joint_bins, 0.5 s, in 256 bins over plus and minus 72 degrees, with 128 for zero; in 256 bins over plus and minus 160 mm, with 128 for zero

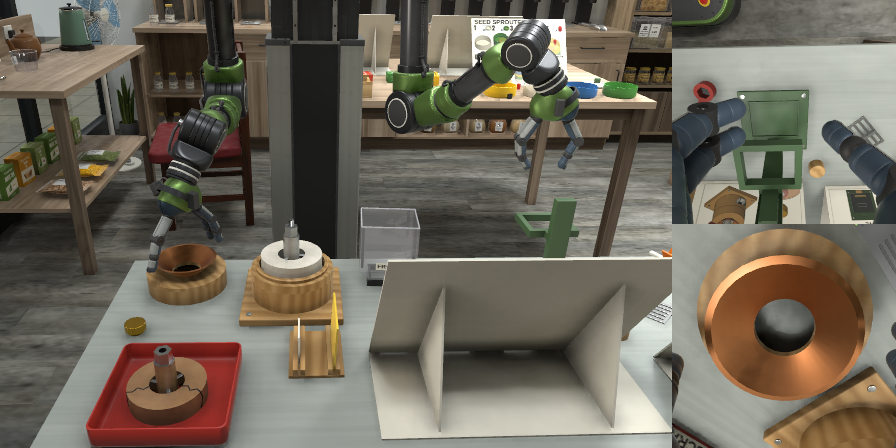R joints 1 -18 116 -25 -66 -140, 402 -268 819, 1 0 -100, -80 60 -1, 126, tips 0 -82 141, 12 81 142, -12 81 142. L joints 32 -4 133 -30 -99 -143, 345 453 983, 0 0 -100, 13 99 0, 55, tips 0 37 145, 12 -35 146, -12 -36 146. Torso joints 656. Base. Camera 1419 -36 1356, -90 6 -43, 6 100 1

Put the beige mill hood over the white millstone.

128 128 124 127 131 130 219 128 138 131 128 121 130 128 120 131 128 128 128 128 128 128 112 128 128 128 128 128 128 128 128 128 128 128 128 128
